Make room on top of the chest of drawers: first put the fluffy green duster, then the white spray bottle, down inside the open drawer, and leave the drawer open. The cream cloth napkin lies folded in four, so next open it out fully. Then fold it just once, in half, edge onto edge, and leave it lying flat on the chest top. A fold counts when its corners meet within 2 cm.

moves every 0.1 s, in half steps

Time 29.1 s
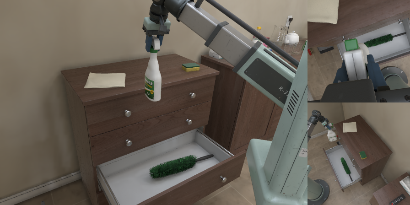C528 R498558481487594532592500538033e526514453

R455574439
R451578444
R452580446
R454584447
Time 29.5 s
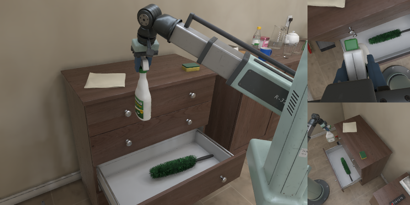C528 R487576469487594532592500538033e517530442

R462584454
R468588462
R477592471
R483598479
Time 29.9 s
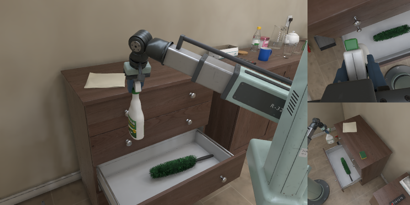C528 R481597462486594532592500539033e512547435

R490600485
R497604493
R500606496
R502606499
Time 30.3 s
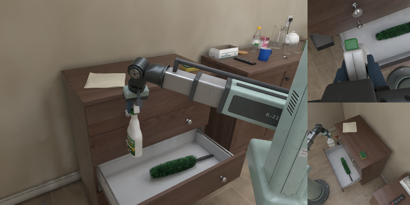C528 R480620460486594532592500539033e511567433

R502606499
R502604499
R501606497
R501604497
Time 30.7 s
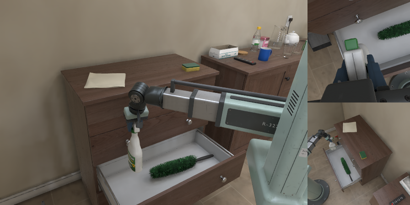C528 R480645461486594532592500539033e511587433

R502606499
R502604499
R502606499
R501606497
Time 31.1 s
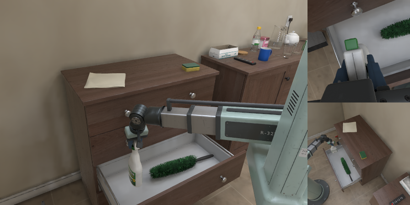C528 R480668461486594532592500539033e511608433

R501600497
R499590498
R500582500
R502572499
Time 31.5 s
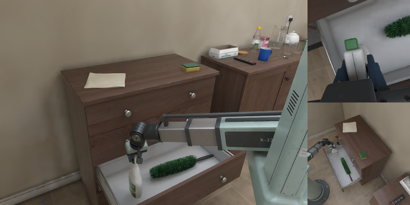C528 R480689461486594532592500539033e510626434

R502560499
R501544497
R502532499
R502518499
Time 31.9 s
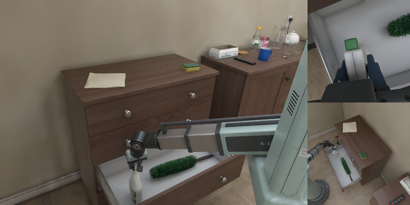C528 R480698461487594532592500539033e510635434

R500510500
hold
R502498499
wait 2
R499496498
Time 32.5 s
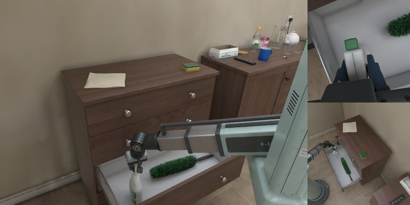C528 R480700461487594532592500539033e510637434

R499500498
R500506500
R502508499
R502506499
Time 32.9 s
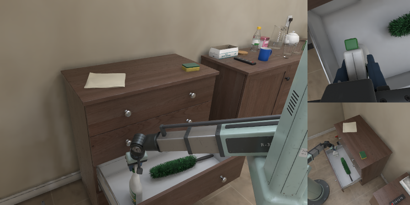C528 R480701461487594532592500539033e510639434

R500496500
hold
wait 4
R500500500500500500540
R500500500500500500540
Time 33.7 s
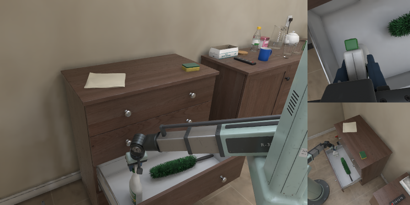C528 R480701461487594532592500539033e509639434

R499500498500500500540
R500500500500500500540
R500500500500500500537
hold
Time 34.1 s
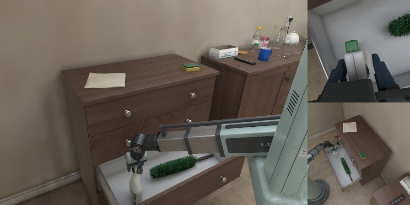C528 R480701461487594532592500539056e509639434

hold
hold
hold
hold
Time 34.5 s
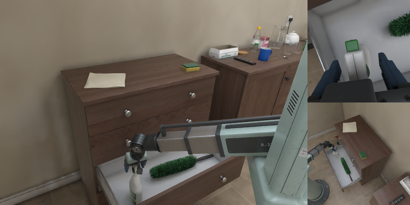C528 R480701461487594532592500539075e509639434

hold
hold
hold
R501490497
R503478496
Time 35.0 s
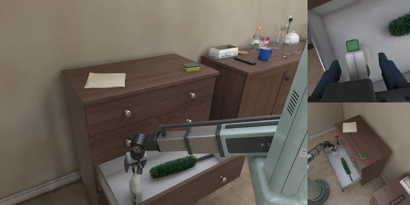C528 R480701460487594532592500539075e509638434

R504464494
R504450494
R501432493
R502418495497498499500
